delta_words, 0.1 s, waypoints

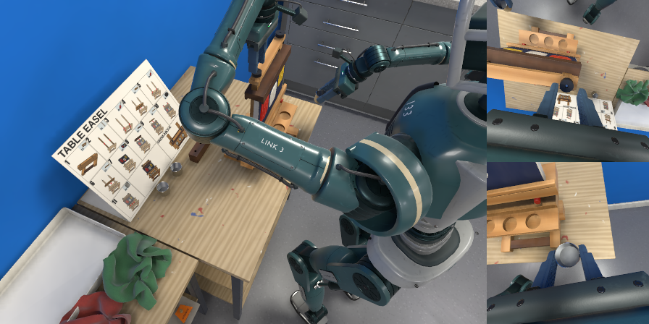R 276 752 804, -56 82 15, 27 0 96, 37. L 40 498 641, 0 100 0, -44 -1 -90, 32. Base. Camera 921, 1 82 57, 100 -1 0

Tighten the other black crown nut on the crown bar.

R left 26 down 2 near 18 tipaway 0 close 6 L left 7 up 7 near 10 ccw 6 open 5 B500500500
